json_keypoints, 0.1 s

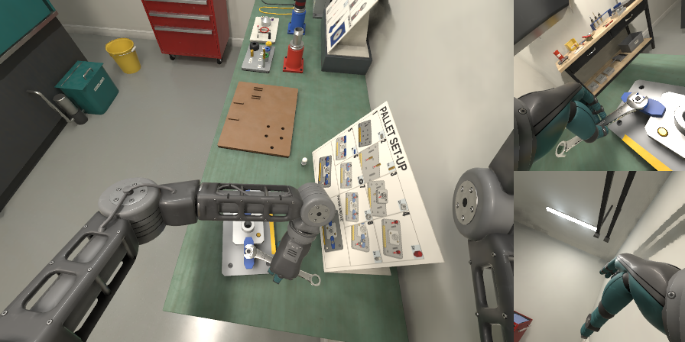R 605 -152 1693, 90 23 -37, 38 -1 92, 96, tips 15 -12 123, 21 106 124, 4 106 125, -13 107 122. L 307 -43 972, -4 2 -100, 95 -32 -4, 12, tips 16 -31 124, 24 -59 126, 6 -58 125, -10 -43 56. Base. Head 6 60. Camera 226 7 1598, 50 5 -87, 11 -99 0
{"right": {"points": [496.7, -179.1, 1737.3, 582.7, -151.0, 1639.4, 626.9, -152.0, 1746.6], "thumb": [15.0, -12.0, 123.1], "index": [21.1, 105.7, 124.2], "middle": [4.0, 106.4, 125.3], "ring": [-12.5, 106.7, 121.6]}, "left": {"points": [311.8, -45.9, 1091.4, 322.5, -48.4, 970.8, 292.0, -38.1, 972.2], "thumb": [16.0, -31.3, 124.1], "index": [24.1, -58.6, 125.6], "middle": [6.5, -58.5, 125.2], "ring": [-10.1, -43.0, 55.8]}, "base": [0.0, 0.0, 0.000], "head": [0.110, 1.050]}

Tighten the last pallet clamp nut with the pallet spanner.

{"right": {"points": [496.5, -178.7, 1736.5, 582.3, -150.5, 1638.6, 626.6, -151.6, 1745.8], "index": [21.1, 105.6, 124.3], "ring": [-12.6, 106.7, 121.6]}, "left": {"points": [302.0, -41.2, 1091.4, 306.8, -41.2, 971.1, 288.3, -33.0, 972.0], "thumb": [19.8, -57.4, 113.9], "index": [21.7, -46.8, 120.5], "middle": [5.9, -50.7, 121.9], "ring": [-10.1, -43.1, 55.7]}, "base": [0.2, 0.0, 0.000]}
